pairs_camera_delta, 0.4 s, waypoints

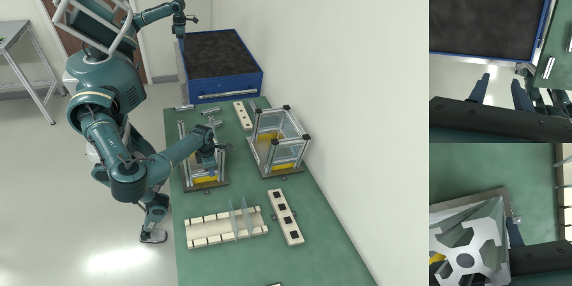R -13 110 956, 13 66 74, 20 71 -68, 25. L -180 -539 1334, 1 68 74, 7 73 -67, 43. Base. Camera 857, 0 -69 -73

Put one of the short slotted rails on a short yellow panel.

R: position x=+1 y=+5 z=+5 rotation rx=+0.1 ry=+0.0 rz=+0.4 grip=-25 | L: position x=+0 y=+0 z=+0 rotation rx=+0.1 ry=+0.4 rz=+0.4 | base forward=+0 left=-1 turn_left=+0.0
